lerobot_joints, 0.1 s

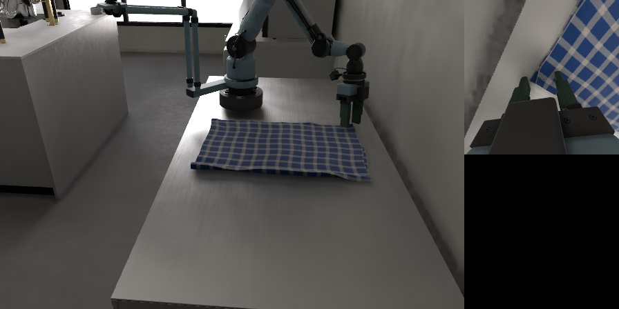R joints -20 29 140 -5 84 22, 386 119 26, 12 -5 -99, -4 -100 5, 46. Camera 1011 -885 540, -67 56 -49, 64 77 0
{"j1.pos": -20.0, "j2.pos": 28.9, "j3.pos": 139.6, "j4.pos": -5.3, "j5.pos": 84.4, "j6.pos": 22.3, "grip.pos": 49}

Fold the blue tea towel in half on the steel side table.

{"j1.pos": -19.9, "j2.pos": 29.0, "j3.pos": 139.5, "j4.pos": -4.9, "j5.pos": 84.6, "j6.pos": 22.2, "grip.pos": 41}
